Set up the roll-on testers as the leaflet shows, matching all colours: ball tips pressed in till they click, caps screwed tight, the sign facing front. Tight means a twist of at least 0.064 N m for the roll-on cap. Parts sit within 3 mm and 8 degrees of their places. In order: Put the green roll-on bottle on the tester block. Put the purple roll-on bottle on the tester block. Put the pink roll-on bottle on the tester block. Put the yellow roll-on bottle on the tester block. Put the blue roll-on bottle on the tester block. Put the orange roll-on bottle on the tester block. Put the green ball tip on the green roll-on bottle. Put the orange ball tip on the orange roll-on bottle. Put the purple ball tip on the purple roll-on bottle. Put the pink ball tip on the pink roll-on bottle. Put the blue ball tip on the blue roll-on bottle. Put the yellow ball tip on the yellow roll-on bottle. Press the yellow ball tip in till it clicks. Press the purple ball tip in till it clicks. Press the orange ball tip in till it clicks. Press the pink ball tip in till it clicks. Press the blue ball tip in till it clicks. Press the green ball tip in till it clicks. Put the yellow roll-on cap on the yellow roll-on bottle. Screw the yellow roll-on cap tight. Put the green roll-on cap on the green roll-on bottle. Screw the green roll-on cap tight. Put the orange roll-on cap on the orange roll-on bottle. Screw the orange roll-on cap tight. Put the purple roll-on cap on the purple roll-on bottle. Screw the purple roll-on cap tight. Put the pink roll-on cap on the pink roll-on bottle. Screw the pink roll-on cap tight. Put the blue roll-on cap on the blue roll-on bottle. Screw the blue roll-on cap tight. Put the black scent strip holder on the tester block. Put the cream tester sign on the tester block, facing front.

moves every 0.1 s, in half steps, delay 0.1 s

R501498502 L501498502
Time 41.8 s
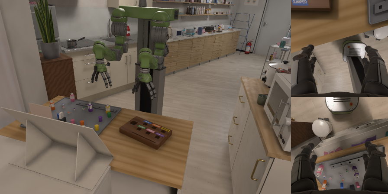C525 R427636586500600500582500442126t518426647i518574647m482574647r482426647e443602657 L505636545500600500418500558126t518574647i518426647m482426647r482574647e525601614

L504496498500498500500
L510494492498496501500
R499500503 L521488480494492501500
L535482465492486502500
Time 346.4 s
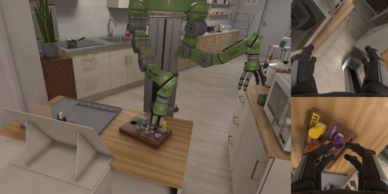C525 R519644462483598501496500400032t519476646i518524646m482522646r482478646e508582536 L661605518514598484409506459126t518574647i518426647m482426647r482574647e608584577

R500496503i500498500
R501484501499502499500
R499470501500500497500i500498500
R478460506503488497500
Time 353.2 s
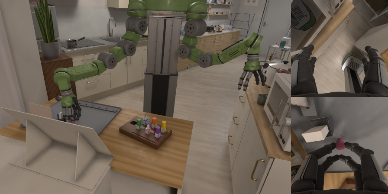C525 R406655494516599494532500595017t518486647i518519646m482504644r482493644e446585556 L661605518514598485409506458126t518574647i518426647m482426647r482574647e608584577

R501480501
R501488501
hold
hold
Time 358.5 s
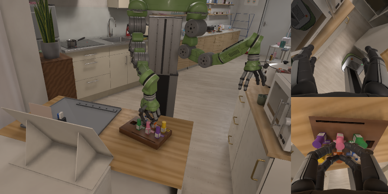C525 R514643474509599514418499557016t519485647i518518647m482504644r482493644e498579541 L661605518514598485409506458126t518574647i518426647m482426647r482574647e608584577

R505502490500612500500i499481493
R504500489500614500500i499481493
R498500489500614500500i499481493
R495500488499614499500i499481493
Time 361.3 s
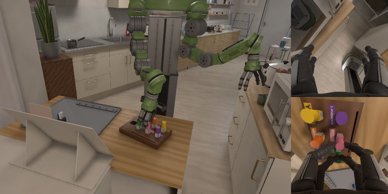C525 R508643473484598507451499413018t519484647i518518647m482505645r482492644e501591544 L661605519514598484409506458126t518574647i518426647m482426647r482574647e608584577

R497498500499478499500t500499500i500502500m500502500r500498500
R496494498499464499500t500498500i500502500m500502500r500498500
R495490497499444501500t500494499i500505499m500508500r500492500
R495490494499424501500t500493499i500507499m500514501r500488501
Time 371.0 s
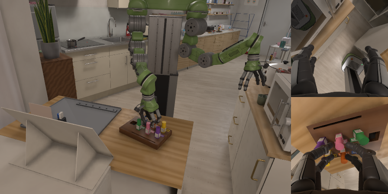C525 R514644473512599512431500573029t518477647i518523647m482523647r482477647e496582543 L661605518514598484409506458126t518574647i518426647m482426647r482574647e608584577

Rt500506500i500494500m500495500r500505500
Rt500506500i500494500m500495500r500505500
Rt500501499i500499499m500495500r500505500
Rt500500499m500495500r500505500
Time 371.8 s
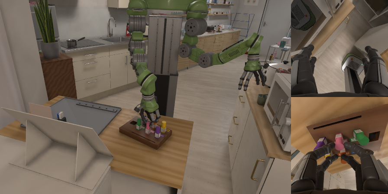C525 R514644473512599512431500573019t518483647i518518647m482511646r482489646e496582543 L661605518514598485409506458126t518574647i518426647m482426647r482574647e608584577

R500498503499514499500i500479491
R501498501500532500500t500515494i500478491m500488494r500512494
R501498499500556500500i500477490
R503500495500576500500t500516493m500488494r500512494
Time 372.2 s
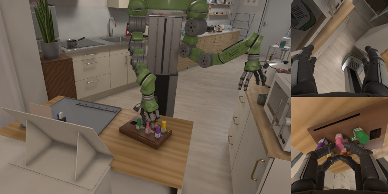C525 R515644473514599510440500580016t518485647i518517647m482506643r482494643e496584544 L661605518514598485409506458126t518574647i518426647m482426647r482574647e608584577

R501500492500594500500t500517493i500475489m500486493r500514493
R501498489500608500500t500519492i500473488m500484492r500516492
R498500489501614499500t500520491i500472487m500483491r500517491
R495500488501614499500
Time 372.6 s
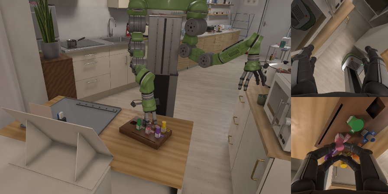C525 R516644471517599499505500600016t518485647i518517647m482505643r482495643e495590548 L661605518514598485409506458126t518574647i518426647m482426647r482574647e608584577

R491500490500616500500
R488500492500616500500
R486498493500616500500
R486498496500614500500
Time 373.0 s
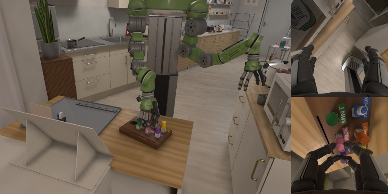C525 R514644468511599487580499560015t518485647i518517647m482505643r482495643e496595552 L661605518514598485409506458126t518574647i518426647m482426647r482574647e608584577

R484500500500614500500
R483500502500616500500
R484498506500616500500
R484500509500616500500
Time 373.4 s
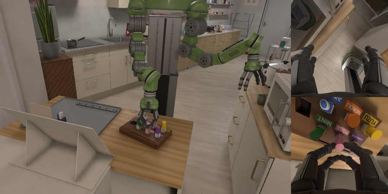C525 R510644467497599483597500477015t518485647i518517647m482505643r482495643e498596552 L661605518514598484409506458126t518574647i518426647m482426647r482574647e608584577

R488500511500614500500
R491500514500612500500
R491498514500600500500
R492498512500584500500
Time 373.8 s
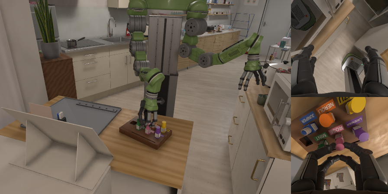C525 R508644469485599492546499411015t518485647i518517647m482505643r482495643e501594549 L662605518514598484409506458126t518574647i518426647m482426647r482574647e608584577

R495498510500568500500
R495498510500556500500
R497500508500544500500
R497500508500534500500
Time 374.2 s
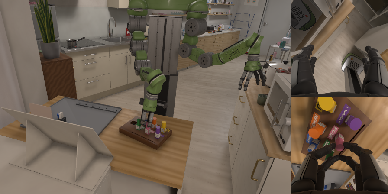C525 R507644471483599501494500400014t517485647i518516647m482505643r482495643e501592546 L662605518514598484409506458126t518574647i518426647m482426647r482574647e608584577

R497500505500520500500
Rt501517492i499476489m500485492r500515492
Rt501518492i499475488m500483491r500517491
Ri499475488
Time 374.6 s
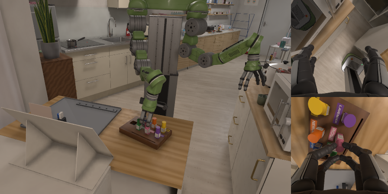C525 R507644472483599503477500403011t518487646i518514646m482505643r482495643e501591545 L662605518514598484409506458126t518574647i518426647m482426647r482574647e608584577

Rt500513494i499480492m500487494r500513494
Rt500504498i500493498m500495498r500505498
Rt500499500i500501500m500501500r500499500
Rt500498500i500501500m500501500r500499500
Rt500498500i500501500m500502500r500498500
Rt500498500i500502500m500502500r500498500
Rt500494500i500505500m500508501r500492501
Rt500491500i500510500m500514502r500486502
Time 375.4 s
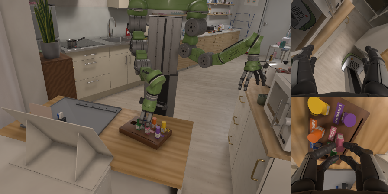C525 R507644472483599503478500403018t518483646i518518647m482508644r482491644e501591545 L661605518514598485409506459126t518574647i518426647m482426647r482574647e608584577

Rt500493500i500510500m500514502r500487502
Ri500505500r500490501
Ri500500499m500505501
Ri500498500m500503501
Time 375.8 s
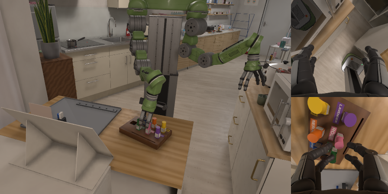C525 R507644472483599504478500403035t518475646i518527647m482522646r482477646e501591545 L661605518514598484409506459126t518574647i518426647m482426647r482574647e608584577

R497496503
R497484503499502499500
R496470504m500501500r500499501
R471462512500496500500
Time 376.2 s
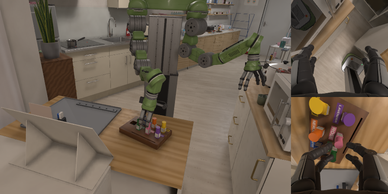C525 R507642472484599503477499403033t518475646i518525647m482524647r482476646e501591545 L661605518514598485409506458126t518574647i518426647m482426647r482574647e608584577

R439462519501488499500
R406476527501480499500
R380492534501474499500
R369500539501470499500
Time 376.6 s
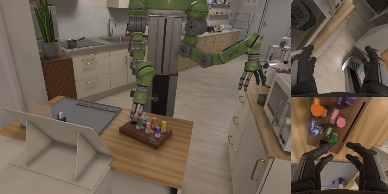C525 R492636476484599501488499401033t518475646i518525647m482525647r482475647e495593549 L662605518514598485409506458126t518574647i518426647m482426647r482574647e608584577

R369500539501470499500
R370500537500470500500
R370500537500470500500
R373500538501470501500
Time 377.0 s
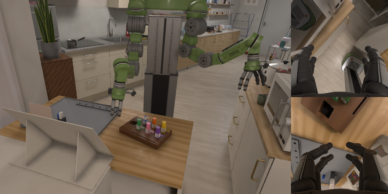C525 R464636484486599497511499401033t518475646i518525647m482525647r482475647e484597557 L661605519514598484409506458126t518574647i518426647m482426647r482574647e608584577

R373500538501470501500
R373502538500470500500
R373500538499472501500
R373500538500472503500
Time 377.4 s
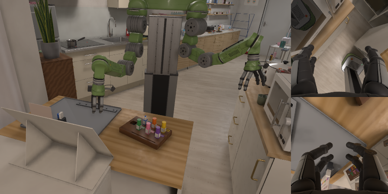C525 R436636491488599494533499406033t518475646i518525647m482525647r482475647e473598562 L661605518514598484409506458126t518574647i518426647m482426647r482574647e608584577

R374500539500470503500
R376498538499470501500
R376498538499472501500
R376498538498472504500
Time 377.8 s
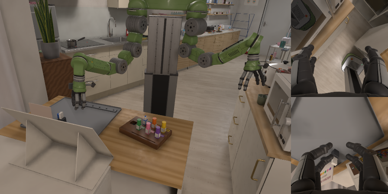C525 R408636499489599491554499416033t518475646i518525647m482525647r482475647e461596565 L661605518514598484409506459126t518574647i518426647m482426647r482574647e608584577

R379500538498470504500
R383510537498472504500
R393524533498474504500
R423550525498482504500
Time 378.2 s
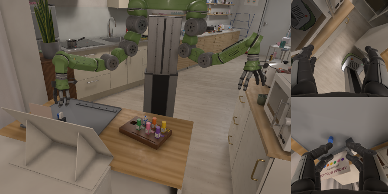C525 R382639507489599488570499429033t518475646i518525647m482525647r482475647e447591565 L661605519514598484409506459126t518574647i518426647m482426647r482574647e608584577

R457566514497490503500
R484558506
R499536501
R506518500500500503500
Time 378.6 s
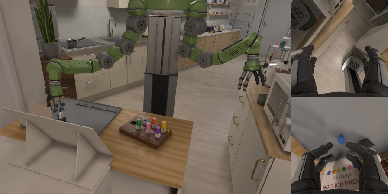C525 R372651510490599487575499434033t518475646i518525647m482525647r482475647e440589566 L661605518514598484409506458126t518574647i518426647m482426647r482574647e608584577

hold
hold
hold
hold
hold
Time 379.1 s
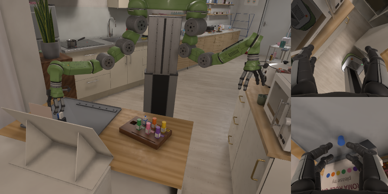C525 R373652510489598487576500434033t518475646i518525647m482525647r482475647e440590566 L661605519514598484409506458126t518574647i518426647m482426647r482574647e608584577

R503498500
hold
R504498502
hold
hold
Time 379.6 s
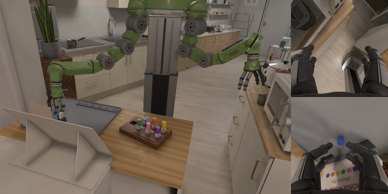C525 R373652509489598487575500434033t518475646i518525647m482525647r482475647e440590566 L661605518514598484409506458126t518574647i518426647m482426647r482574647e608584577

hold
R500502497
R500510494
R502518493500498500500
R500522494
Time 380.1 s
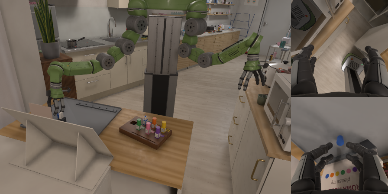C525 R373654509489599487576500434033t518475646i518525647m482525647r482475647e440590566 L661605519514598484409506458126t518574647i518426647m482426647r482574647e608584577

R501522499
R501514501
R503506503
hold
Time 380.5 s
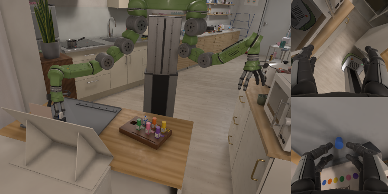C525 R373658507489599487576500435033t518475646i518525647m482525647r482475647e440589565 L661605518514598485409506458126t518574647i518426647m482426647r482574647e608584577

hold
hold
hold
Rt500502500i500497500m500497500r500504500
Rt500504500i500495500m500494500r500506500
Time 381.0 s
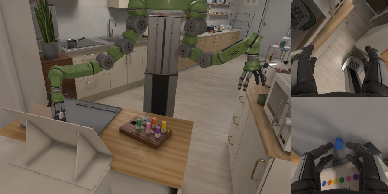C525 R373659508489599487576500435033t518475646i518525647m482525647r482475647e440590565 L661605518514598484409506458126t518574647i518426647m482426647r482574647e608584577

Rt500504500i500495500r500506500
Rt500504500i500495500m500494500r500506500
Rt500504501i500495500m500494500r500506500
Rt500504501i500495500m500494500r500506500
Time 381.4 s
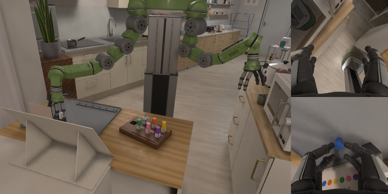C525 R373659508489598487576500435022t518480646i518519647m482518647r482482647e440590565 L661605518514598484409506458126t518574647i518426647m482426647r482574647e608584577

Rt500505500i500495500m500494500r500506500
Rt500500499i500500499m500494500r500506500
Rt500504498i500495498m500496498r500504498
Rt500508497i500489496m500493496r500508496
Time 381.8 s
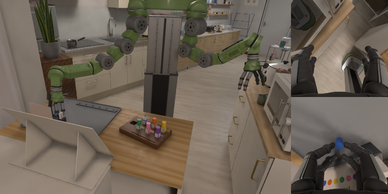C525 R373659508489599487576500435020t518482647i518518647m482511647r482489647e440590565 L661605519514598484409506458126t518574647i518426647m482426647r482574647e608584577

Rt500511496i500485494m500490494r500511494
Rm500492496
Ri500485495
hold
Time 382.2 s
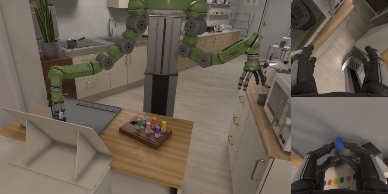C525 R373659508489599487576500435017t518483646i518517646m482507643r482494644e440590565 L661605518514598484409506458126t518574647i518426647m482426647r482574647e608584577

Rr500505498
hold
hold
R501494501
R501492501
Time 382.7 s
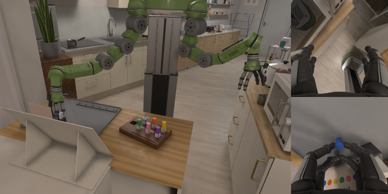C525 R373659508489599487576500435017t518483646i518517647m482507643r482494644e440590565 L661605518514598484409506458126t518574647i518426647m482426647r482574647e608584577

R501488501
R501482501
R501472501
R503464503
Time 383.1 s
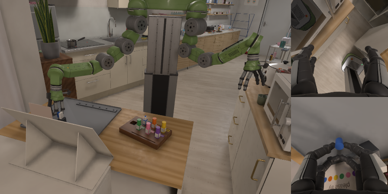C525 R373656507489598487576500435017t518483646i518517647m482507643r482494644e440589565 L661605518514598484409506458126t518574647i518426647m482426647r482574647e608584577

R503468503
R501480501
R501490501
hold
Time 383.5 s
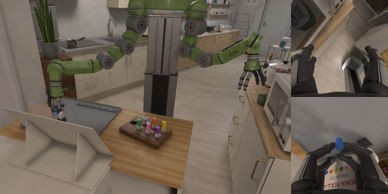C525 R373650508489598487576500435017t518483646i518517647m482507643r482494644e440589565 L661605519514598484409506458126t518574647i518426647m482426647r482574647e608584577

R501498501
hold
R501496501
R503484503
R504468502
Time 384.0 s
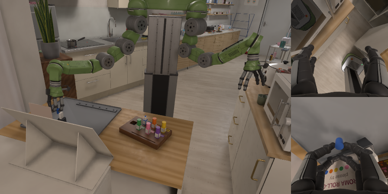C525 R373650507489599487576500435017t518483646i518517647m482507643r482494644e440589565 L661605518514598484409506458126t518574647i518426647m482426647r482574647e608584577

R513446499500494500500
R529430496503488500500
R561434491504476499500
R594450486507464499500
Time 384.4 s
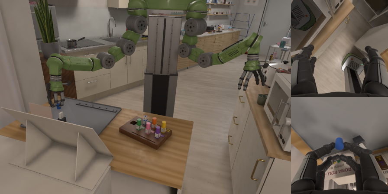C525 R376640507489599487579500438017t518483646i518517647m482507643r482494644e442588565 L661605518514598485409506458126t518574647i518426647m482426647r482574647e608584577

R617474482507454499500
R627492481506450498500
R630500481507448496500
R630500481507448496500
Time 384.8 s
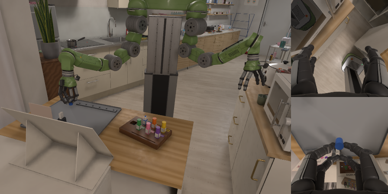C525 R400633503493599488594503466017t518483646i518517647m482507643r482494644e454592566 L661605518514598485409506458126t518574647i518426647m482426647r482574647e608584577

R631502482504448496500
R631502482504448496500
R630500484504448496500
R631500485502448496500
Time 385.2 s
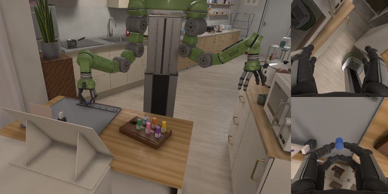C525 R428633499498599490600502504017t518483646i518517647m482507643r482494644e467595568 L661605518514598485409506458126t518574647i518426647m482426647r482574647e608584577

R633500487502448496500
R630500487502448496500
R628500488500448494500
R630500489500448494500
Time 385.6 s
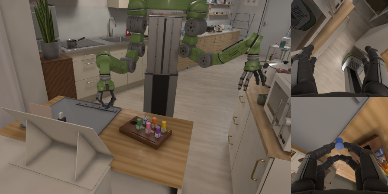C525 R456633495503600492591500541017t518483646i518517647m482507643r482494644e477596570 L661605518514598485409506458126t518574647i518426647m482426647r482574647e608584577

R630502489500448494500
R630500489498448494500
R628498491496448493500
R624498492496448493500
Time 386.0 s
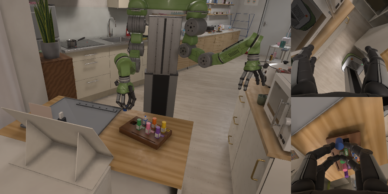C525 R485633493509599494568498573017t518483646i518517647m482507643r482494644e485596569 L661605518514598485409506458126t518574647i518426647m482426647r482574647e608584577

R608498492498454494500
R591502494496462496500
R555510496496476496500
R524518500
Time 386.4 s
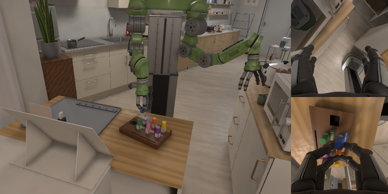C525 R509633491514599496539498592017t518483646i518517647m482507643r482494644e493595566 L661605518514598485409506458126t518574647i518426647m482426647r482574647e608584577

R505512503
R497504503499498499500
R497500503
hold
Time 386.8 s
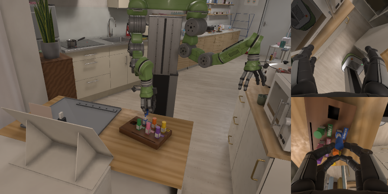C525 R513636490515599496535499594017t518483646i518517647m482507643r482494644e493596566 L661605518514598484409506458126t518574647i518426647m482426647r482574647e608584577

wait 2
R497500503
R494500502
hold
Rt500509497i500485494
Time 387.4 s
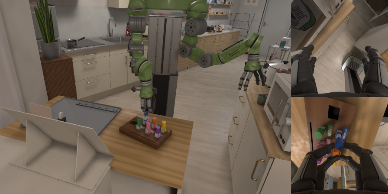C525 R512636490515599496535498594017t518483646i518517647m482507643r482494644e493596567 L661605518514598485409506458126t518574647i518426647m482426647r482574647e608584577

hold
hold
R497508503t500511496i500483493m500492497r500508496
R497518503t500512496i500482493r500509496
